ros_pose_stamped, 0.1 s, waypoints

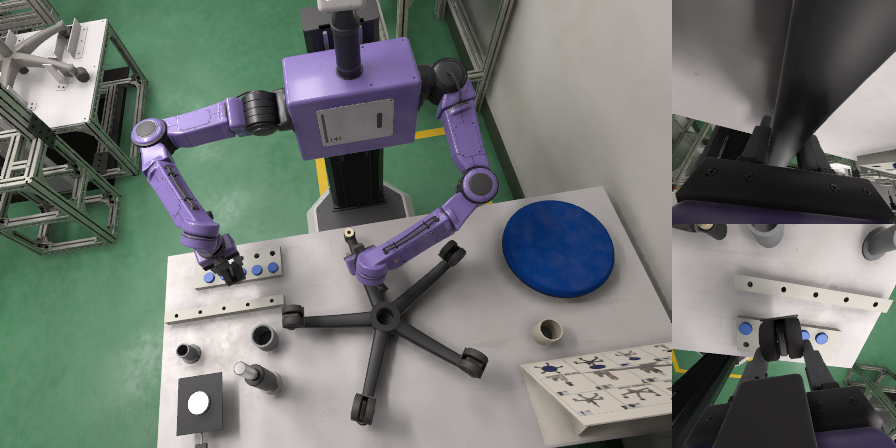R 404 -404 173, -1 -1 -100, 33 -94 1, 50. L 372 -54 28, -54 -15 -83, 27 -96 0, 36. Base. Camera 862 -68 1211, -45 -3 -89, 13 99 -9
right_pose: {position: {x: 0.4042, y: -0.4045, z: 0.1728}, orientation: {x: 0.986, y: 0.167, z: -0.006, w: 0.004}}
right_gripper: {position: 0.0500}
left_pose: {position: {x: 0.3717, y: -0.0538, z: 0.0277}, orientation: {x: 0.946, y: 0.131, z: -0.293, w: 0.039}}
left_gripper: {position: 0.0364}
base: {forward: 0.0000, left: 0.0000, turn_left: 0.000}

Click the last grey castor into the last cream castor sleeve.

right_pose: {position: {x: 0.3710, y: -0.3173, z: 0.1769}, orientation: {x: 0.972, y: 0.234, z: -0.005, w: -0.002}}
right_gripper: {position: 0.0400}
left_pose: {position: {x: 0.3938, y: -0.1009, z: 0.0274}, orientation: {x: 0.919, y: 0.264, z: -0.284, w: 0.079}}
left_gripper: {position: 0.0260}
base: {forward: 0.0000, left: 0.0001, turn_left: -0.001}
